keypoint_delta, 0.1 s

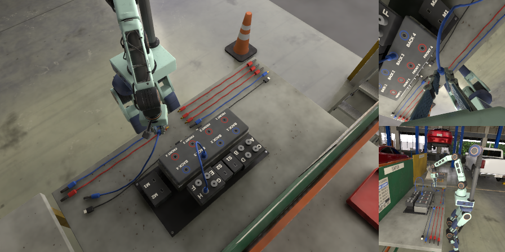R -136 910 501, -1 99 15, -100 0 -4, 16. Base. Camera 1161, -1 87 50, 100 1 0

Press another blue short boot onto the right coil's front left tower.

R498495498490501484508501478 B500500500
